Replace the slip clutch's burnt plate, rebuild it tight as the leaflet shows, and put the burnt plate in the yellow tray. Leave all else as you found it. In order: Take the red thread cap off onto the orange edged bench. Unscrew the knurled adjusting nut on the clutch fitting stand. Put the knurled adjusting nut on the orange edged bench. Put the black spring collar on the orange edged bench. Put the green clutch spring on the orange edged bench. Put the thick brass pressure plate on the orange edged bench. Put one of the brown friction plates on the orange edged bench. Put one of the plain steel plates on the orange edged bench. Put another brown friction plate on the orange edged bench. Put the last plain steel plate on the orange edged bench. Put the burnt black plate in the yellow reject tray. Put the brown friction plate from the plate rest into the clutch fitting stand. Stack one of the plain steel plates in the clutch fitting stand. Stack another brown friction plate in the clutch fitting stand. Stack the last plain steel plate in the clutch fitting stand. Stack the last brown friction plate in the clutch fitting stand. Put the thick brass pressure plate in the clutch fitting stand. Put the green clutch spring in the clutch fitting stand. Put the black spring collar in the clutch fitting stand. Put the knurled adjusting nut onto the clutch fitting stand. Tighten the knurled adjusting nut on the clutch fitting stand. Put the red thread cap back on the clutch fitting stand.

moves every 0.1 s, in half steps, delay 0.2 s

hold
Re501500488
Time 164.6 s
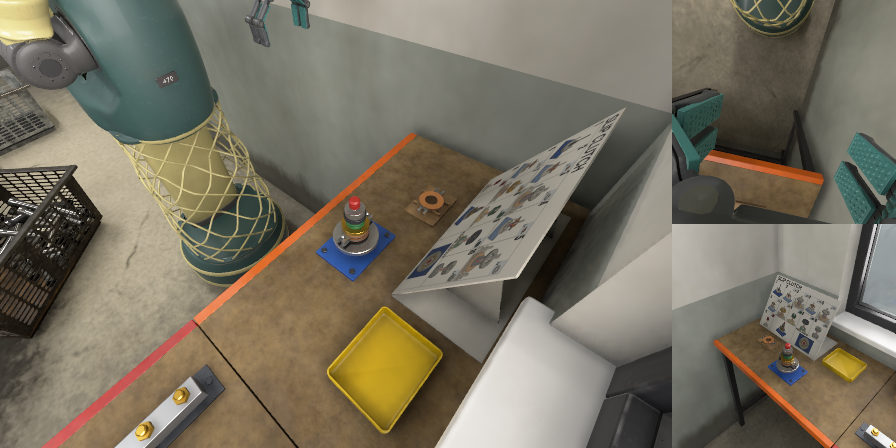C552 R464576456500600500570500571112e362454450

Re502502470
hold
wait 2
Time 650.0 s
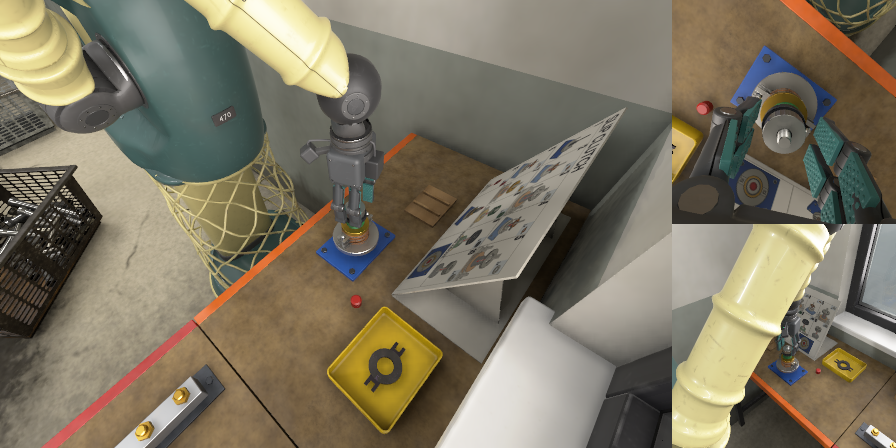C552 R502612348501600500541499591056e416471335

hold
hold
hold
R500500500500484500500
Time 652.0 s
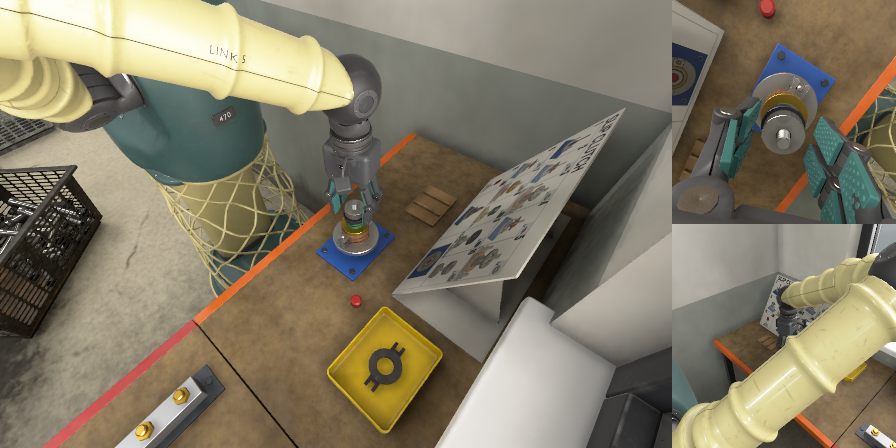C552 R502612348501600501407500538056e407498300

R502500502500440500500
R500500502500440500500
R500500500500440500500
R500500500500440500500
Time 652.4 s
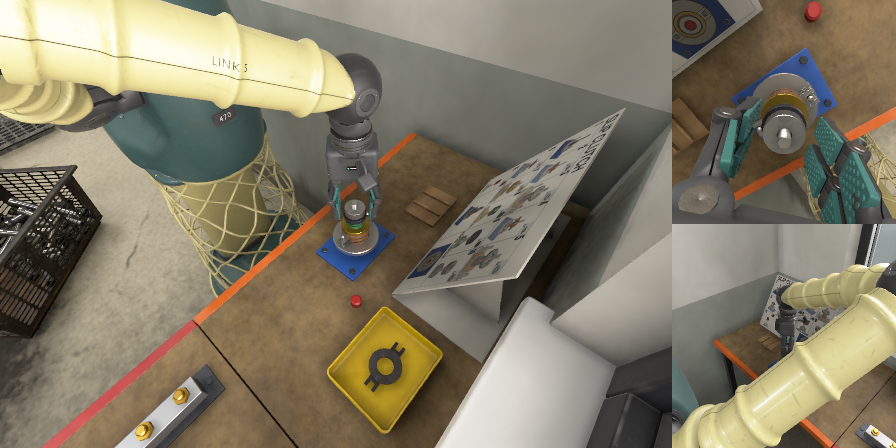C552 R503612348500600500400500492056e407503296

R500500502500442500500
R502500502500440500500
R500500500500440500500
R500500500500440498500
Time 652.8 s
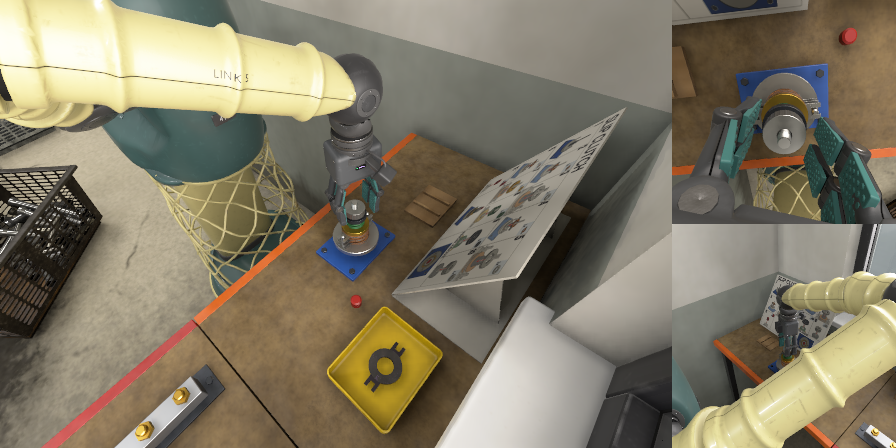C552 R502612348500600501411501454056e406506294

R500500500500440498500
R500500500498440500500
R500500500498456500500
R500500500500482500500
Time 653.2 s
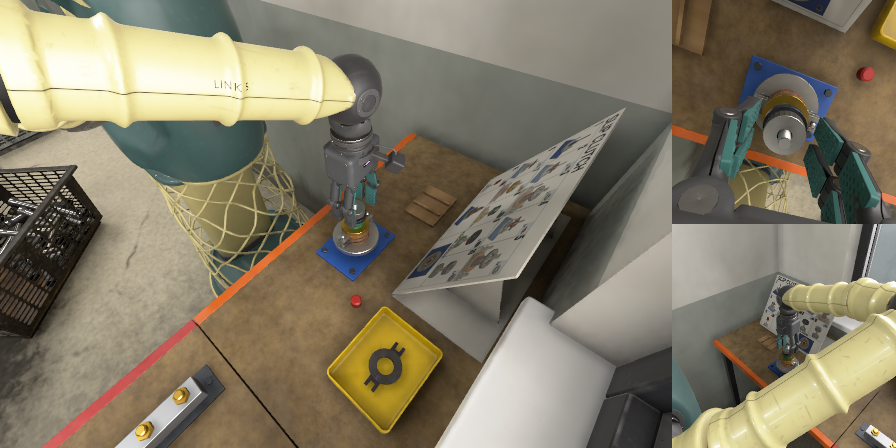C552 R502612348501600501446501416056e406511290

hold
R500500500500500500500
hold
R500500502
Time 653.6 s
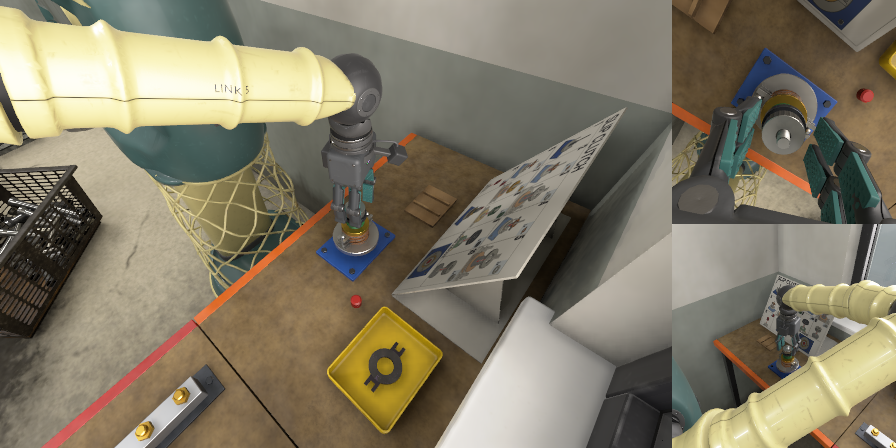C552 R502612348501600500459501409056e405512290

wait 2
R500500500500500500460
R500500502500500500460
R500500502500500500460
R500500500500500500460
